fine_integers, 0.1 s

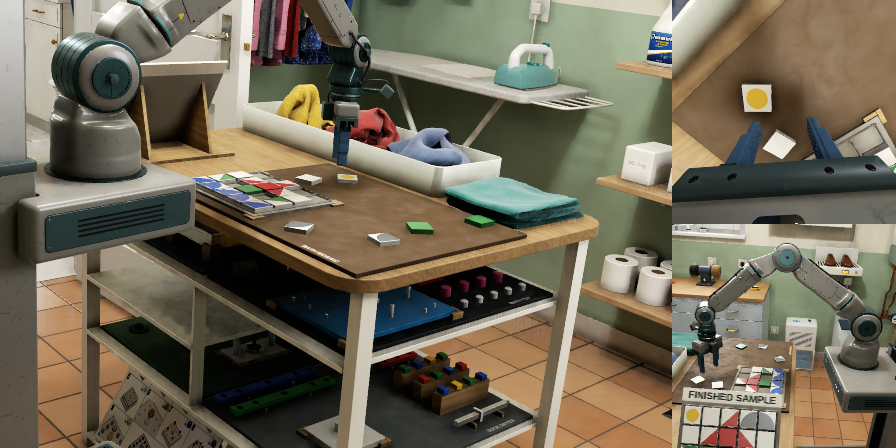R 653 -14 72, -1 0 -100, -64 -76 1, 57. Base. Camera -800 -1265 523, 72 62 -30, 67 -74 8
65323,-1382,7221,29472,-10772,-115,5703,0,0,0

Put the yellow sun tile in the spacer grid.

69062,-494,5061,29031,-11954,47,5703,-5,-1,-4
